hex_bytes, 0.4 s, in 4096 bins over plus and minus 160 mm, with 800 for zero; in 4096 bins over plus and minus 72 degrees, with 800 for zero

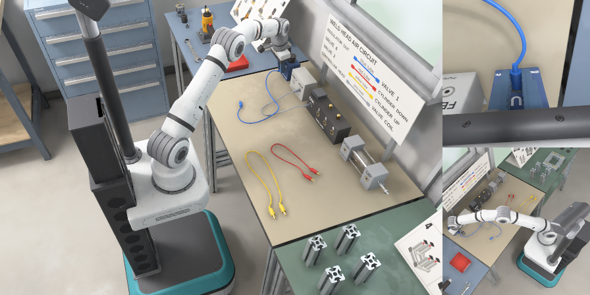R 264 1007 1350, 16 99 5, -32 0 95, 13. Base. Camera 1059, -1 76 66, 100 1 0

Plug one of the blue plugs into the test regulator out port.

81B8077FD800800800BEA800800800
